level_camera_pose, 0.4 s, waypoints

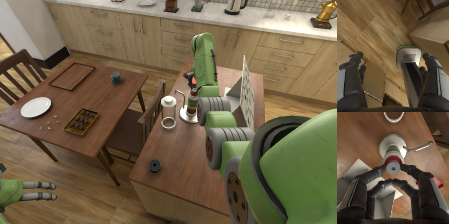R 156 595 658, 6 100 3, -52 0 86, 24, tips 18 -18 147, 18 22 147, -18 6 143, -18 -7 143. L -452 597 115, 0 100 0, 88 0 47, 126, tips 18 74 147, 18 -74 147, -18 -74 147, -18 74 147. Base. Head -28 50. Camera 799, 0 77 64, 100 0 0
R539649414506600503448500586024t500500500i500500500m500500500r500500500 L387649279500600500588500547126t500500500i500500500m500500500r500500500 B500500500 E500500

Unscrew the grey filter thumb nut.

R536649416501600507401500512010t500512496i500483495m500497498r500503499 E501500
